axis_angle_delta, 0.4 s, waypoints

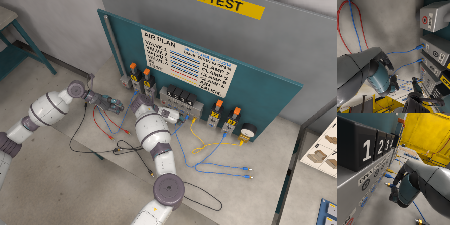R 934 -107 869, 28 -22 -93, 2 -97 24, 0, tips 25 43 133, 27 70 136, 9 56 78. L 834 181 931, 21 -98 -3, 0 -3 100, 9, tips 24 -37 133, 26 -79 135, 9 -54 93. Base. Camera 468 -347 1949, 40 25 -88, 49 -87 -3

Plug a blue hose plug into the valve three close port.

right position: 1.2 -0.1 0.5; rotation: -0.10 0.62 -0.78 4.8; gripper: 0.0; thumb: 0.0 0.4 -0.1; index: 0.1 -0.5 -0.3; middle: 0.0 0.0 0.0
left position: 0.0 0.1 0.0; gripper: 0.9; thumb: 0.0 0.0 0.0; index: 0.0 -0.1 0.0; middle: 0.0 0.0 0.0
base: 0.0 0.0 0.0
